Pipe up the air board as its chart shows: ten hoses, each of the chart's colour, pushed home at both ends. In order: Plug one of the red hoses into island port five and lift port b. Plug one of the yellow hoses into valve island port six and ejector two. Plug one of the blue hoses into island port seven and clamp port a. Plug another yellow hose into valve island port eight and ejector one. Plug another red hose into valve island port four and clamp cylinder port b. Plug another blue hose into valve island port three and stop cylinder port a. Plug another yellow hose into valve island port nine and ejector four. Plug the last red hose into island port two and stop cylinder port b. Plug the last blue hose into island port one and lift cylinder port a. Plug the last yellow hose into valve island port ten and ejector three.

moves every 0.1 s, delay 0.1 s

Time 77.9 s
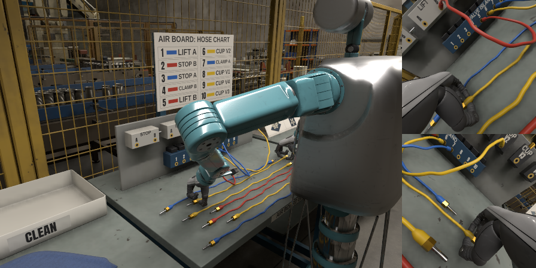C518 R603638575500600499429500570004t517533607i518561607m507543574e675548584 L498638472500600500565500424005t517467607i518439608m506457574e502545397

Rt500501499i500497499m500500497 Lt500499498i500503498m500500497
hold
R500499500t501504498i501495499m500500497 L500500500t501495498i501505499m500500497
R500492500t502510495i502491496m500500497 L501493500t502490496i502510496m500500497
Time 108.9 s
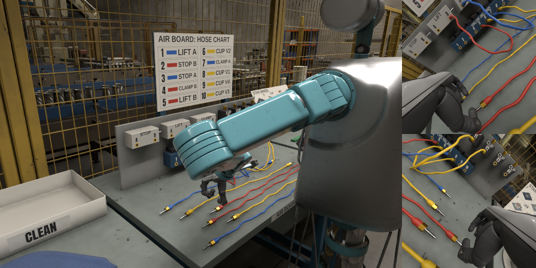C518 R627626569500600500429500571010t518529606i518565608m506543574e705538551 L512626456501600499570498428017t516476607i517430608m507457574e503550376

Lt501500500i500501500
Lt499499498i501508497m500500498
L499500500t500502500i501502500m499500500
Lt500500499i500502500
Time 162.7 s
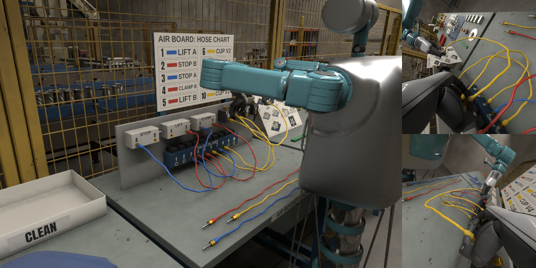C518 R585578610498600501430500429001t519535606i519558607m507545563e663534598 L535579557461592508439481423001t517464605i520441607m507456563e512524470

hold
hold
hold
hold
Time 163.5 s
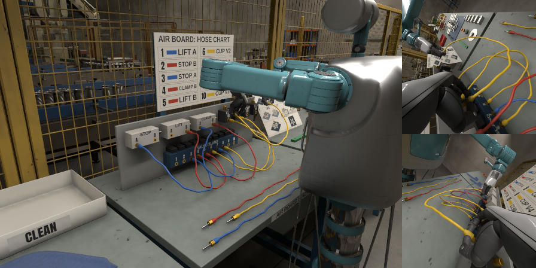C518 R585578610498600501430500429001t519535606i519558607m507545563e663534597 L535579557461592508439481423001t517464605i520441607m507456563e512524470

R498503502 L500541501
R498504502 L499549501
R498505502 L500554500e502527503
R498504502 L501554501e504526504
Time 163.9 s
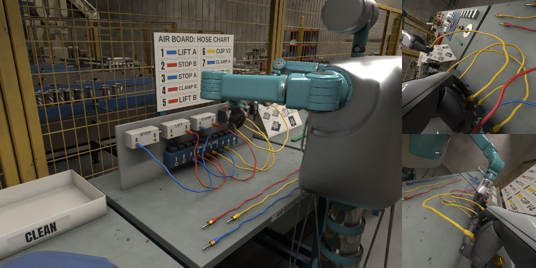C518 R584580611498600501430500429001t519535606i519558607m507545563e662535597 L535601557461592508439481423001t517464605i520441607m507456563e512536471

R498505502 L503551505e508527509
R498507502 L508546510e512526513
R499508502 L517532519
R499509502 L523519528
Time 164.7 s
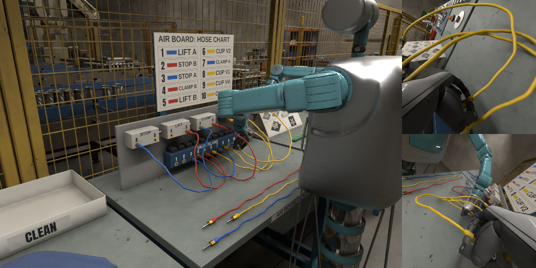C518 R583589612498600501430500429001t519535606i519558607m507545563e659538597 L543626573461592507439480423001t517464605i520441607m507456563e526551487

R500515500 L498513503
L499505501
hold
L500500500
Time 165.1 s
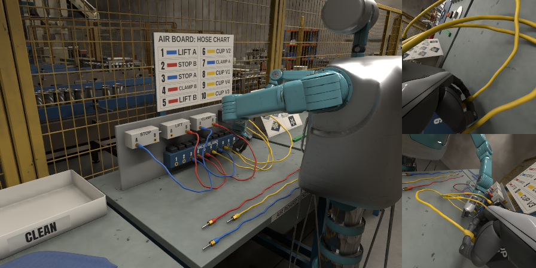C518 R583594612498600501430500429001t519535606i519558607m507545563e659541597 L542631575461592508439481423001t517464605i520441607m507456563e530555489

hold
hold
hold
R500500499
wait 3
R499500500500499499500 L499499500501498500500
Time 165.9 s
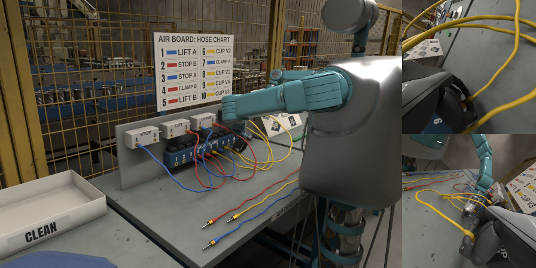C518 R583594612498600501430500429001t519535606i519558607m507545563e659541597 L542631575461592508439481423001t517464605i520441607m507456563e530555489

R498500501 L498498501501497500500
R496500502 L498498502501497500500
R497500502 L498498502501497500500
R497500503 L497498503i502518489m500499499
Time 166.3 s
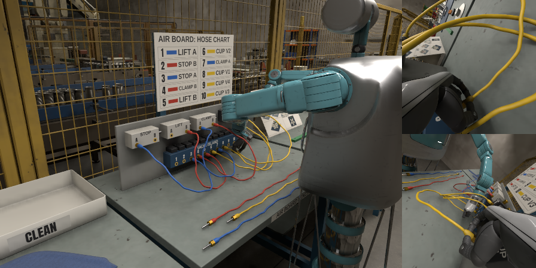C518 R581594613499600501430500428001t519535606i519558607m507545563e657541597 L542630575461592508442482420001t517464605i520441607m507456563e530555489

R497499503 L496498503
R496499503 L497498503
R496499503 L497498503
R498500502
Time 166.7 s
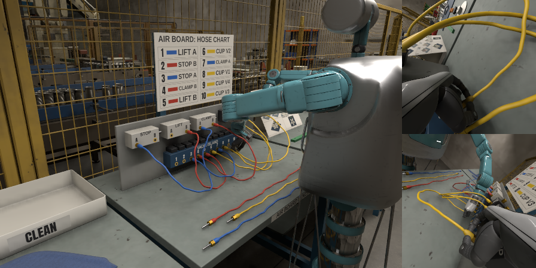C518 R580593614499600501430500428001t519535606i519558607m507545563e655541596 L540629576461592508443482420001t517464605i519441607m507455562e530555489

hold
hold
R499499501t502516490i502486492 L500498500501502500500t503483490i503517490
Rt502514492i502488494 L500495500501504501500t502485492i502515492
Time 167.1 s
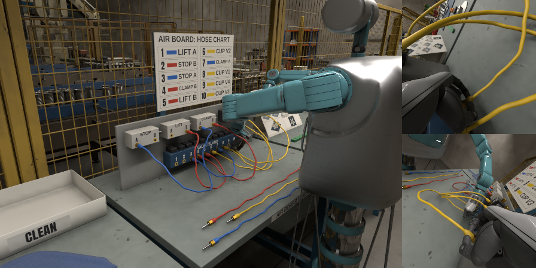C518 R580593614499600501430500428001t519535606i519558607m507545563e654541596 L540629577461592508443482420001t517464605i519441607m507455562e530555489

R499498501t502513493i501489495 L500494500500505501500t502487493i502514493
R499498500t502512494i501490496 L499493500500505501500t502488494i503513493
R498498500t501511494i499490495 L499492501501506501500t502489494i502512493
R498498502t501510494i501491495 L499491502502506502500t501489494i500512494
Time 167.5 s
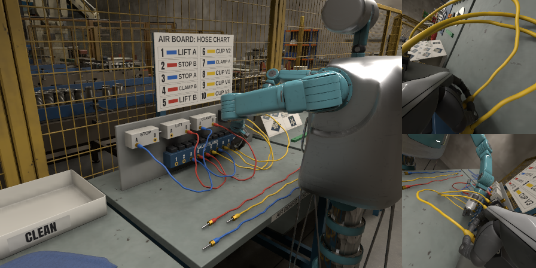C518 R579593615499600501430500428002t520535606i520558608m507545563e653541596 L540626577460591512436482425002t519465606i522442608m507455562e529553488

R497498504 L498492504502505503500t500489494i498511494
R495498505t501510495i501492496 L495495505502504503500
R496499504 L495498504502502502500
Rt501509495 Lt501490495i502511494
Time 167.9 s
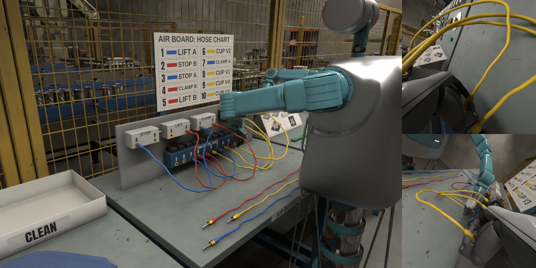C518 R578592616499600501430500428002t520535606i519558607m507545563e650540596 L539624578458589518432482428002t518465606i518441608m507455562e528553488

hold
hold
hold
Rt500505498i500496498 Lt500495497i501506497
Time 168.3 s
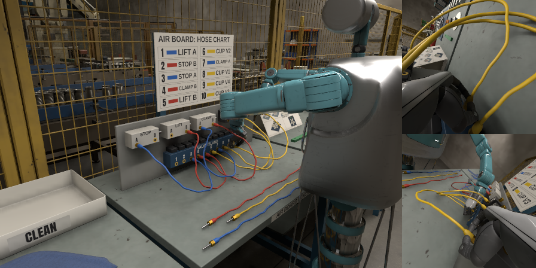C518 R578592616499600501430500428002t520534606i519558607m507545563e650540596 L539624578458589518432482428002t518465606i518441608m507455562e528553488

Rt500500501i500499500 Lt500499500i500501500
R499500502t500499500i500501500 Lt500501500i500499500
Rt500498500i500501500 Lt500501500i500498500
Rt500498499i500502499 L499500500t500502500i500498500
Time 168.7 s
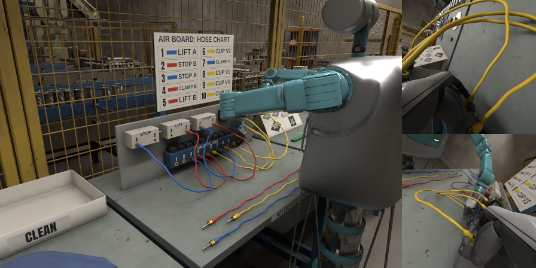C518 R578592616499600501430500428005t520533607i518560608m507545563e650540596 L538624578457589518433482428004t518467606i518440609m507455562e528552488

Rt500497500i500502500 L499500500t500503501i500497500
Rt500497499i500503499 Lt500504500i499496500
Rt500499500i500503500m500500501 Lt500502500i499497500
Rt499500500m500499505 Li500498499m500501505
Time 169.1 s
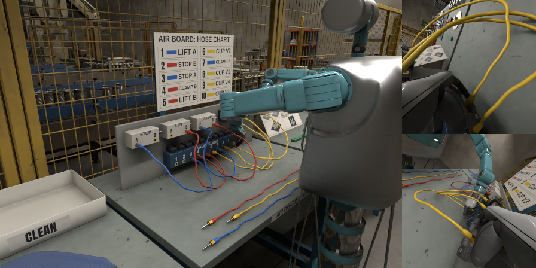C518 R577592616499600501430500428009t520530606i518562607m507545563e650540596 L538624578457589518433482428009t518470607i518437609m507455562e528552488

Rt498500501m500500506 Lm500501506
R502500497i499501500m500500506 L503501498e499496501
R506500493m500500506 L507501494499501500500m499500506
R510501491e517497503 L509501491499502500500m499500505
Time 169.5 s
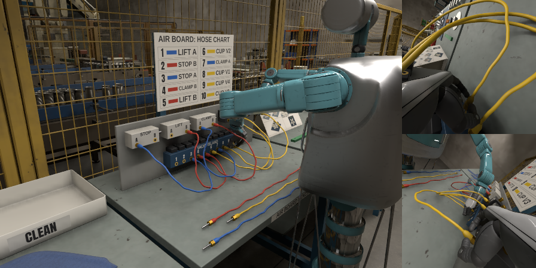C518 R579592615499600501430500428010t518530607i518564607m507545570e652540596 L540624577458589518432482429010t518470607i518435608m507456569e528551488

R510501490500501500500m500499504 L509502491499502500500m500501505
R507501492m500500502 L507501493m500500502
Rm500499501 Li500501500m500500502
R501500499 Lm500500501
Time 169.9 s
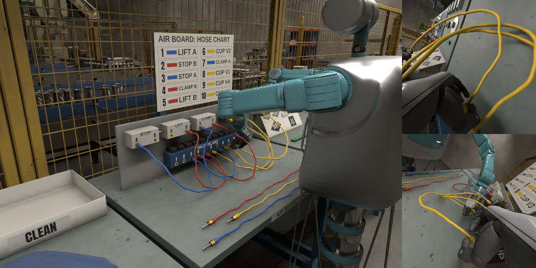C518 R582593612499600502430501429010t518529607i518564607m507544574e658540597 L543624575458589518431481430009t518470607i518435608m506456573e526551487

hold
Rt500505500i501495501 Lt499495500i500505500
hold
Li500505500
Ri501494500 Li501505500
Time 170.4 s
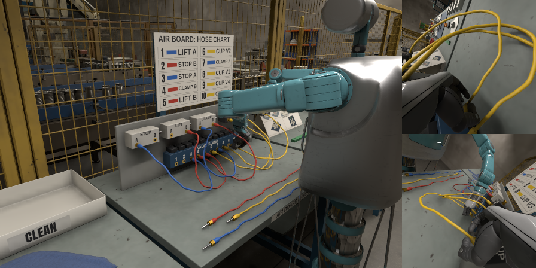C518 R582592612499600501430500429004t518533607i518560608m507543574e658540597 L542624575458589518431481430003t517466607i518440608m506456574e526551487

Ri500494500 Lt500499500i500505500
Rt499501500i500494500 Lt500499500i500505500
Rt500502499i501494499 Lt500498500i500505500
Rt500503500i501494499 Lt501497500i501505500
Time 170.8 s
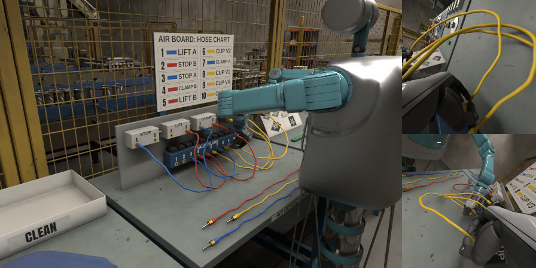C518 R582592612499600501430500429000t518535607i519554609m507543574e658540597 L542624575458589518431481430000t517465607i519445608m506456574e526551487

Rt500504499i501494498 Lt500496499i501505499
Rt500502499i500499499 Lt500496499i501506498
Rt501508495i502492494m500500499 Lt500496497i500504497
Rt501515491i503485490m500500497 Lt501488493i502511493m500500498
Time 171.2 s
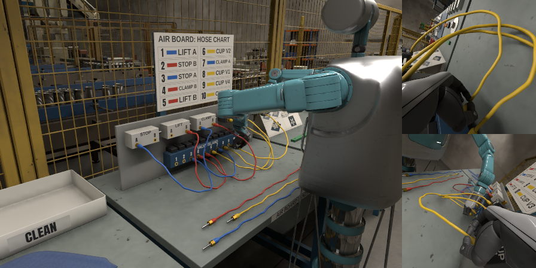C518 R582592612499600501430500429000t518535607i519553609m507543574e658540597 L543624575458589518431481430000t518464607i519447609m506456574e526551487

R498500502t502520487i503480485 L498501502t502481488i504517487m500500497
R495500504i500482486m500500497 L494501505t503479487i505519486m500500497
R492499507i503482486m500500497 L492500508m500500497
R490500510m500500497 L490500510m500500497
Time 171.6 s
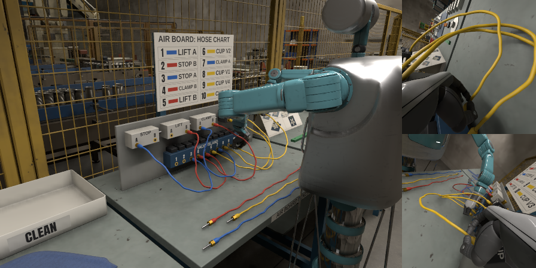C518 R581592613499600501430501429000t518536606i519552608m507543570e655540596 L542624576458589517431481430000t518463606i519448608m506456571e527552487

R489500511m500500497 L488500511500500501500i504518487m500500497
R489500512m500500497 L487501511m500500497
R490500511m500500497 L488501510m500500497
Rm500500497 Lm500500497
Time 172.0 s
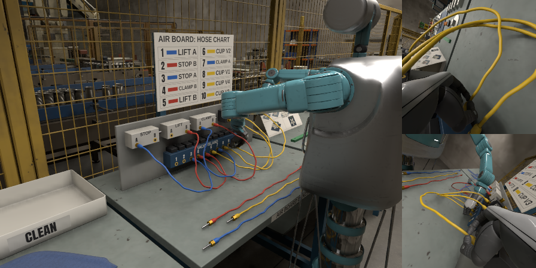C518 R578592615499600501430500429000t518536606i519552608m507543567e650540596 L539624578458589517431481430000t518463606i519448607m507456568e530552489

L493501505m500500497
Rm500501498 Lm500500497
Lm500499498
R495500505 L494501504t502481489i504517488
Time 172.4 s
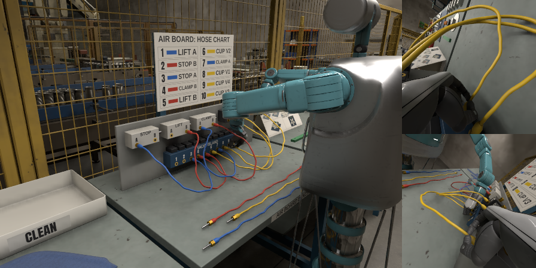C518 R578592616499600501430501429000t518536606i519552608m507544564e649540596 L539624578458589518431481430000t518463606i519448607m507456564e530553489

R498500502t502514492i503488491m500500502 L497500501t501486492i502511492m500500502
R501500499t500503497i500501497m500499507 L501500499t500497498i500499498
R501500499t500495501i499510500m500499506 L501500499t500505500i499490500m500501506
R500498499t500494501i499512500m499500508 L501498500t499507501i498489500m500500506
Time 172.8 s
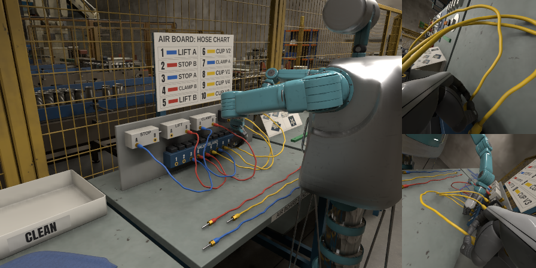C518 R578592615499600502430501429000t518536606i519552607m507544566e652540596 L539624578457589518431481430000t518463606i519447607m507456565e529552489

R503490496t499493502i498511501 L504489497t499507501i498489501m500500504
R507482493i499505501m500500504 L507479492i499495501m500500506e489483495
R510479491t500499500i500501500m500500502 L509467490t500501500i500499500m500501504e486476493
R510481491i500499500 L509458490i500501500m500500503e487472493
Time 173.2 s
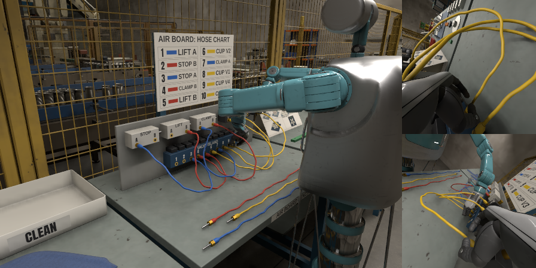C518 R580587613499600502430501429009t517530607i518565608m506543574e657538597 L541618576457589518431481430009t517470606i518435608m507457572e525546487

R509485491 L509450492t500499500e489470494
R508488491i500499500 L509446492i500501500e490468492
R508490492 L509445491e492468493
R509490492499501500500 L507445488500499499500e492469491
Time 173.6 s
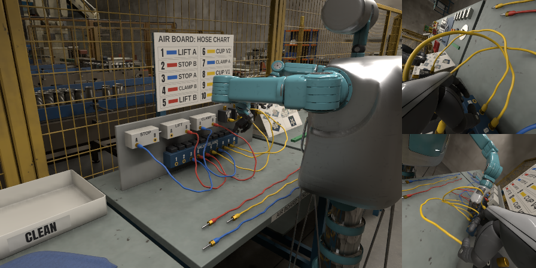C518 R584582610499600502430501429008t518530607i518564608m506543574e662536597 L545600573457589518431481430008t518469606i518436607m507457574e521536484

R513491491499505500500t500502499i500498499m500500499 L501451479500495498500t500498499i500502499e488472483
R516492490500509500500t500502500i500498500m500501500 L493459469501491497500t500499500i500502500e483475473
R520495490500513500500t500503499i500497499m500500499 L485474459501486496500t500497499i500503499e478484462
R521498490500515500500t500501500i500498500m500500501 L480488453502483495500t500499501i500501501e477493456
